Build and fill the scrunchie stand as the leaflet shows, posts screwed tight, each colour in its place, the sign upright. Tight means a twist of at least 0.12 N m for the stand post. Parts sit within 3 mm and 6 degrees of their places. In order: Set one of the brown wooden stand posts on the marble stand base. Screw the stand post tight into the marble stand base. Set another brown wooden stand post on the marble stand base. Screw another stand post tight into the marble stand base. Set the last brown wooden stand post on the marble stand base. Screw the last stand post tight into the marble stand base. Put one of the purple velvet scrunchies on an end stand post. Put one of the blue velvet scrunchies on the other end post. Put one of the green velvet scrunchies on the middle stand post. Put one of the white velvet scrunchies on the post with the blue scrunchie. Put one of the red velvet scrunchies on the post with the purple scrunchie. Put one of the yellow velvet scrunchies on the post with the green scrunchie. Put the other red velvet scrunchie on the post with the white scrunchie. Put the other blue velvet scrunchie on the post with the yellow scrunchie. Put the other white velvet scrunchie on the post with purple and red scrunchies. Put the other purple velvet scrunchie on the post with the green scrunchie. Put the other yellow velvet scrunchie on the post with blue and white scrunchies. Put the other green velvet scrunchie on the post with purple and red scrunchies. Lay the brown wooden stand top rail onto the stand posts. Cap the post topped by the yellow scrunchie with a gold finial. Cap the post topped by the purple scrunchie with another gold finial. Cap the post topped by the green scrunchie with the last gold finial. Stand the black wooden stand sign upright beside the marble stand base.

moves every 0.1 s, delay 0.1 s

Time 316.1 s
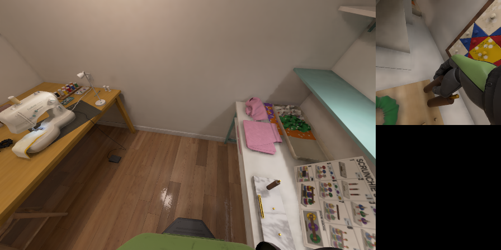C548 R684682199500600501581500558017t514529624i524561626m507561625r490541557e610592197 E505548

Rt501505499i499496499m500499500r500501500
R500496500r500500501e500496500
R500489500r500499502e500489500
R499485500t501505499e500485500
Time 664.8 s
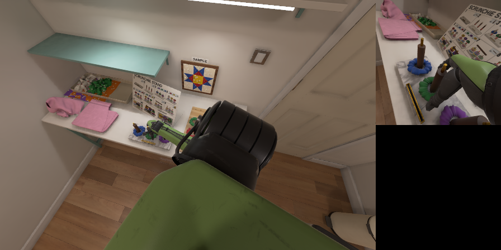C560 R432700350472595489463500593096t515489623i524605625m506606625r490541562e512631293 E442560

Rr500500503
hold
hold
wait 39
R500495500
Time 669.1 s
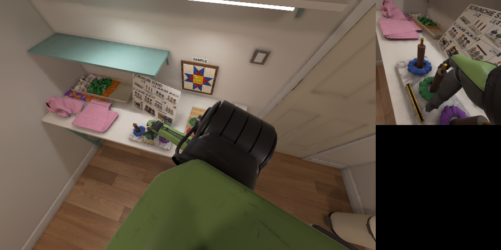C560 R432700350472595489463500593096t515488623i524605625m506606625r490540566e512631293 E442560

R500490499
R501486499500501502500
R503484499500503504500
R506482499500504506500
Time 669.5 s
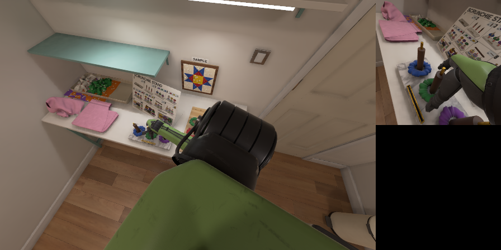C560 R433696350470595489464499593096t515488623i524605625m506606625r490540566e516631292 E442560

R510481499501505508500
R516482497501505509500
R521484495500505508500
R526486493500504506500
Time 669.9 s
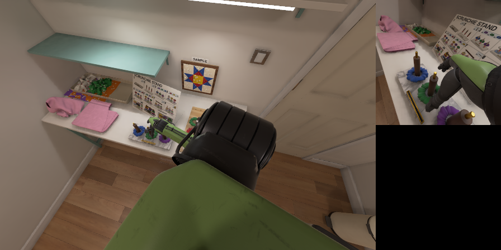C560 R438688350459591492471495596096t515488623i524605625m506606625r490540566e528631290 E442560

R528489492500502505500
R528494491
R529499491501499500500
R531504491501498496500
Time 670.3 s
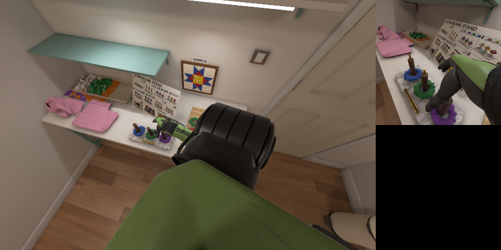C560 R449684346454588494474493596096t515488623i524605625m506606625r490540566e542628288 E442560

R533509492501497493500
R536513491501496491500
R539516490502494490500
R540517489502494490500
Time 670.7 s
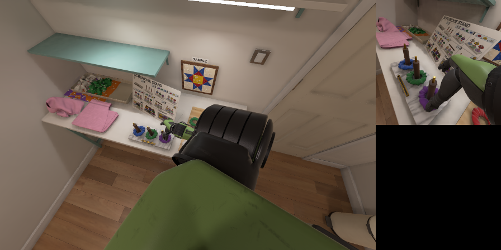C560 R464688343464593493468494595096t515488623i524605625m506606625r490540566e554624288 E442560

R541516488502494492500
R541514485501493494500
R540513483500493495500
R537511483500494496500
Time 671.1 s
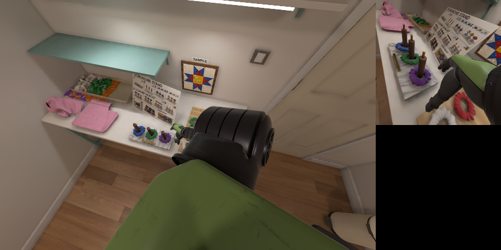C560 R482695337475596492458496591096t515488623i524605625m506606625r490540566e565618286 E442560

R533509484500495497500
R527507487500495498500
R522506489500496498500
R516505492499498498500
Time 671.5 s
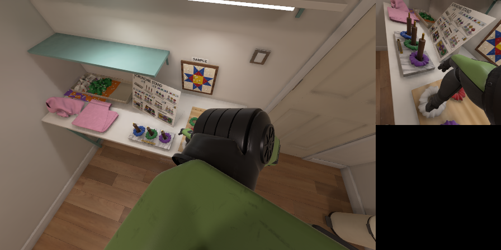C560 R495698331479597490451498587096t515488623i524605625m506606625r490540566e573612285 E442560

R510503495500499499500
R505501497500499499500
hold
hold
